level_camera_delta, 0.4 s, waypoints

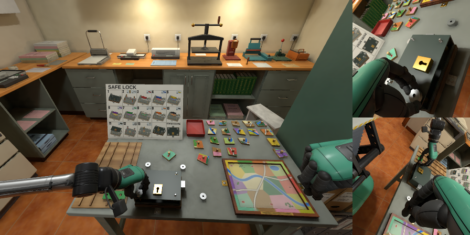R 289 314 155, 0 100 0, -100 0 8, 0, tips 15 59 118, 22 44 122, 5 40 120, -10 42 57, -21 42 51. L -134 519 260, 0 100 -1, -65 0 -76, 16, tips 14 -30 124, 24 -62 125, 6 -61 125, -10 -43 56, -22 -42 51. Base. Head 6 34. Camera 1397, 0 60 80, 100 1 0

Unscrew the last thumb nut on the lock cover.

R500500500t502504498i499497499m500501500r500500500l500500500 L500501500500431500486t503488497i499505498m500506498r500500500l500500500 B500500500
